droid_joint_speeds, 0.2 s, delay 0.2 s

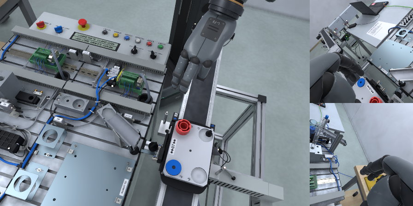R joints 95 45 -60 82 -111 88 -125, 606 3 1234, 0 0 -100, 100 0 0, 96, tips 17 -13 122, 29 106 124, 6 107 125, -18 107 121. L joints -10 71 33 100 57 -81 25, 458 651 1129, -1 0 -100, -85 -53 1, 76, tips 17 -1 124, 28 -94 125, 6 -94 124, -13 -40 67. Torso joints 713. Camera 711 878 1514, -31 -42 -85, -87 49 8

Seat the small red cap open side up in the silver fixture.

[0.00, 0.00, 0.00, 0.00, 0.00, 0.00, 0.00, 0.00, 0.000, 0.000, 0.000, 0.000, 0.000, 0.000, 0.000, 0.000, 0.000, 0.000, 0.000, 0.000, 0.12, -0.06, -0.32, -0.28, -0.23, 0.20, 0.23, 0.35, 0.000, -0.026, 0.001, 0.000, 0.018, -0.001, 0.000, 0.013, 0.000, 0.000, 0.000, -0.008, 0.000]
